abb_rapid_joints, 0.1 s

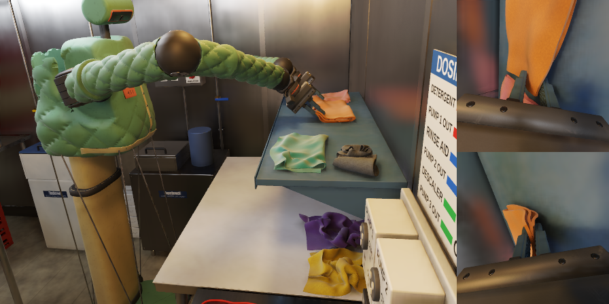R joints 105 24 -112 101 -130 59 -4, 907 38 1278, 73 12 -68, -67 -10 -74, 10. L joints 80 54 -80 111 44 -70 -26, 884 265 1279, 73 1 -68, -68 -1 -73, 24. Torso joints 900. Base. Camera 1003 -1344 1646, -30 89 -34, 95 29 -8
T_ROB_R: MoveAbsJ [105.1,24.5,-111.6,101.3,-129.8,58.9,-4.0], vmax, fine, tool0;
T_ROB_R: g_MoveTo 10.3;
T_ROB_L: MoveAbsJ [80.2,53.9,-80.0,111.5,43.5,-69.6,-26.0], vmax, fine, tool0;
T_ROB_L: g_MoveTo 23.6;
Set_torso [900.0];
Set_base [0.0,0.0,0.0];

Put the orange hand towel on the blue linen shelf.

T_ROB_R: MoveAbsJ [105.2,24.2,-111.6,100.9,-129.3,58.9,-4.5], vmax, fine, tool0;
T_ROB_R: g_MoveTo 30.4;
T_ROB_L: MoveAbsJ [80.3,53.6,-79.9,111.0,43.8,-69.6,-26.3], vmax, fine, tool0;
